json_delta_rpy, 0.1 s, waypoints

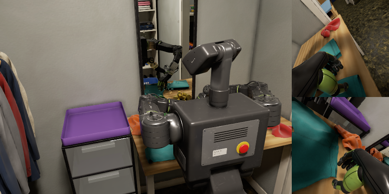R 579 -141 863, 3 8 -100, 31 95 8, 39, tips 15 20 125, 21 74 126, 4 74 125, -12 75 121, -28 77 109. L 321 -216 862, 0 0 -100, -17 99 0, 39, tips 14 -20 125, 21 -74 125, 4 -74 125, -12 -75 122, -27 -76 110. Base. Camera -602 375 1580, 90 -18 -40, -22 -97 -6

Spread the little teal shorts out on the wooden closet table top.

{"right": {"position": {"x": 1.2, "y": 1.2, "z": -8.0}, "rotation": {"roll": 0.0, "pitch": -0.1, "yaw": 0.0}, "thumb": {"thumb_x": 0.2, "thumb_y": 0.5, "thumb_z": -0.1}, "index": {"index_x": 0.0, "index_y": -0.5, "index_z": -0.1}, "middle": {"middle_x": 0.1, "middle_y": -0.6, "middle_z": -0.1}, "ring": {"ring_x": 0.0, "ring_y": 0.1, "ring_z": 0.0}, "little": {"little_x": 0.0, "little_y": 0.2, "little_z": 0.0}}, "left": {"position": {"x": -1.2, "y": -0.8, "z": -8.7}, "rotation": {"roll": 0.0, "pitch": 0.0, "yaw": 0.9}, "thumb": {"thumb_x": 0.2, "thumb_y": -0.5, "thumb_z": 0.0}, "index": {"index_x": -0.1, "index_y": 0.9, "index_z": 0.0}, "middle": {"middle_x": 0.1, "middle_y": 0.9, "middle_z": -0.1}, "ring": {"ring_x": 0.1, "ring_y": 0.9, "ring_z": 0.0}, "little": {"little_x": -0.1, "little_y": 0.7, "little_z": 0.0}}, "base": {"forward": -0.2, "left": 0.0, "turn_left": 0.0}}
